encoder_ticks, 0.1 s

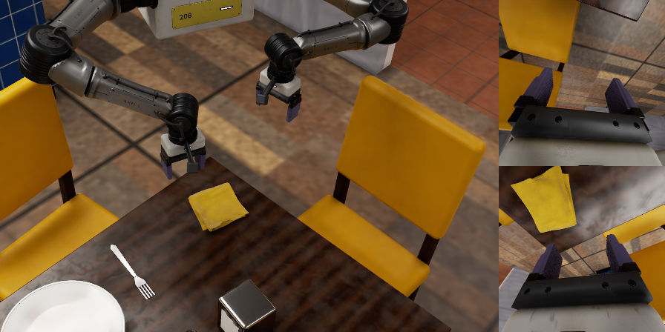R joints 102 45 -119 112 90 -68 62, 478 -223 909, 0 0 -100, 4 -100 0, 75. L joints 86 29 -89 117 87 -91 25, 421 61 971, 0 0 -100, -90 -44 0, 88. Torso joints 303. Base. Camera 1572 -628 2103, -62 33 -71, 42 90 6
3211,2563,688,3322,3075,1279,2753,75,3031,2372,1037,3384,3036,1014,2333,88,303,0,0,2048

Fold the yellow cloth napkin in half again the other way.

done
